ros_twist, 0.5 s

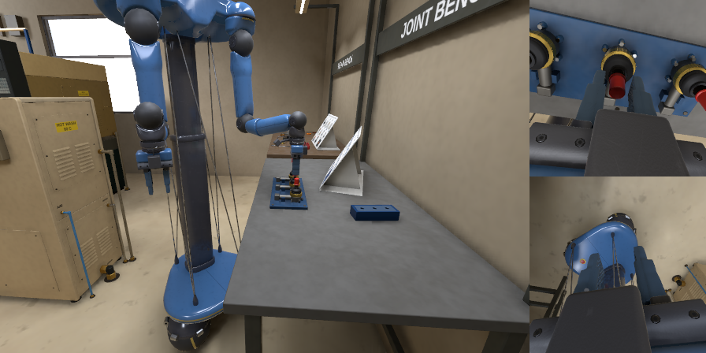R 364 -318 148, 0 0 -100, -34 -94 0, 38. L 414 256 103, 0 0 -100, 72 -69 0, 30. Base. Camera 1116 -533 424, -72 62 -31, 65 76 0

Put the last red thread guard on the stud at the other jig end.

right_twist: {linear: {x: 0.000, y: 0.000, z: 0.000}, angular: {x: 0.00, y: 0.00, z: 0.00}}
right_gripper: {position: 0.038}
left_twist: {linear: {x: -0.033, y: 0.048, z: 0.132}, angular: {x: 0.01, y: -0.08, z: 0.14}}
left_gripper: {position: 0.036}
cmd_vel: {linear: {x: 0.000, y: 0.000}, angular: {z: 0.000}}
